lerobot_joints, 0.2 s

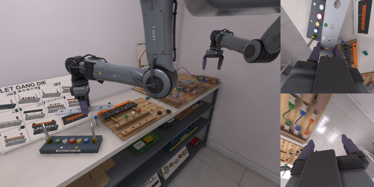R joints 29 -3 -4 74 -3 -104 9, 590 -188 256, 0 0 -100, 0 -100 0, 94. L joints -7 -11 66 112 13 -99 25, 138 546 167, 0 0 -100, 96 26 0, 44. Torso joints 786. Base. Camera -407 239 490, 91 8 -40, 8 -100 -2
{"right_j1.pos": 29.5, "right_j2.pos": -3.3, "right_j3.pos": -4.1, "right_j4.pos": 74.0, "right_j5.pos": -3.5, "right_j6.pos": -103.6, "right_j7.pos": 8.5, "right_grip.pos": 100, "left_j1.pos": -7.1, "left_j2.pos": -11.0, "left_j3.pos": 66.1, "left_j4.pos": 111.6, "left_j5.pos": 13.4, "left_j6.pos": -99.0, "left_j7.pos": 25.5, "left_grip.pos": 47, "t1.pos": 786.1, "forward.pos": 0.0, "left.pos": 0.0, "turn_left.pos": 0.0}

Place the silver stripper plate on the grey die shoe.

{"right_j1.pos": 29.5, "right_j2.pos": -3.3, "right_j3.pos": -4.1, "right_j4.pos": 73.9, "right_j5.pos": -3.5, "right_j6.pos": -103.6, "right_j7.pos": 8.6, "right_grip.pos": 100, "left_j1.pos": -4.1, "left_j2.pos": -8.7, "left_j3.pos": 74.6, "left_j4.pos": 108.7, "left_j5.pos": 10.7, "left_j6.pos": -99.5, "left_j7.pos": 14.7, "left_grip.pos": 36, "t1.pos": 786.1, "forward.pos": -0.1, "left.pos": 0.1, "turn_left.pos": 0.0}
